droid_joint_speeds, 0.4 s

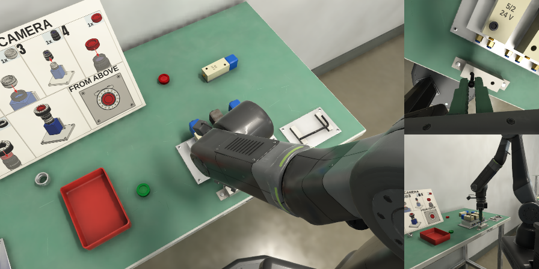R joints -56 23 114 0 43 -20, 299 235 895, 0 0 -100, 97 -25 0, 9. Torso joints 421. Base. Camera 25 233 1594, 46 12 -88, 25 -97 -1

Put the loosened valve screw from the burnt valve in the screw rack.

[0.00, 0.02, 0.01, 0.00, -0.05, 0.67, 1.00, 0.000, 0.000, 0.000, 0.000]
